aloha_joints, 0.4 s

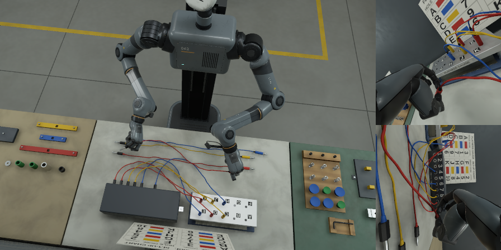R joints -18 41 -25 124 -30 -48 17, 487 -298 81, 45 -57 -69, 86 48 17, 2, tips 17 32 107, 25 56 110, 6 45 64, -14 43 56. L joints 21 39 -42 113 -4 -95 72, 564 218 114, 9 19 -98, -88 -44 -17, 2, tips 17 -32 107, 25 -56 109, 6 -45 63, -14 -43 56. Torso joints 730. Base. Camera 965 22 1394, -44 -3 -90, -12 99 3
[0.369, 0.676, -0.725, 1.978, -0.069, -1.651, 1.254, 0.02, 0.017, -0.032, 0.107, 0.025, -0.056, 0.109, 0.006, -0.045, 0.063, -0.014, -0.043, 0.056, -0.321, 0.710, -0.439, 2.161, -0.528, -0.846, 0.290, 0.02, 0.017, 0.032, 0.107, 0.025, 0.056, 0.110, 0.006, 0.045, 0.064, -0.014, 0.043, 0.056, 0.730, 0.000, 0.000, 0.000]

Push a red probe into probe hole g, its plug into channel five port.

[0.352, 0.629, -0.471, 1.875, 0.147, -1.373, 1.374, 0.00, 0.018, -0.041, 0.104, 0.024, -0.047, 0.104, 0.006, -0.045, 0.063, -0.013, -0.043, 0.056, -0.089, 0.929, -0.575, 2.062, -0.198, -0.535, 0.123, 0.00, 0.019, 0.041, 0.103, 0.024, 0.047, 0.104, 0.006, 0.045, 0.064, -0.013, 0.043, 0.056, 0.730, 0.000, 0.000, 0.000]
